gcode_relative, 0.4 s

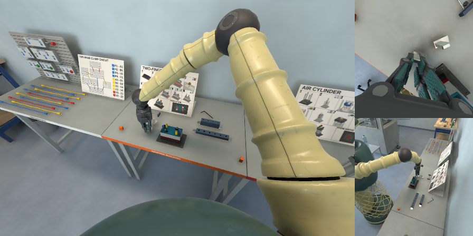R 709 116 54, 0 0 -100, 8 -100 0, 13. Base. Head -6 45. Camera 131 -9 705, 70 -7 -71, -11 -99 0

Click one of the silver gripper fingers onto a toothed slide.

G91 G1 X0.3 Y-0.2 Z4.2 A0.0 B0.0 C0.0 S0.4
